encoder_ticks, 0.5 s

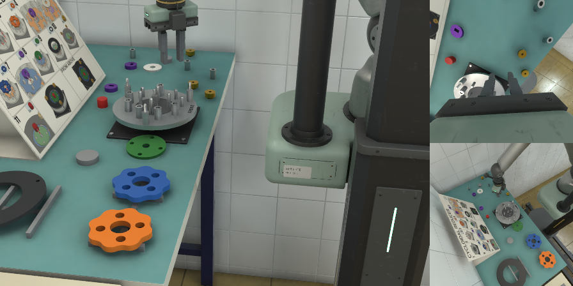R joints -47 34 23 105 -18 44 44, 256 458 104, 0 0 -100, 58 -82 0, 28. Torso joints 532. Camera -1028 182 614, 86 12 -49, 14 -99 1
1513,2434,2309,3245,1842,2553,2553,28,532

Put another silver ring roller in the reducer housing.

1690,2480,2324,3236,1799,2528,2308,28,532
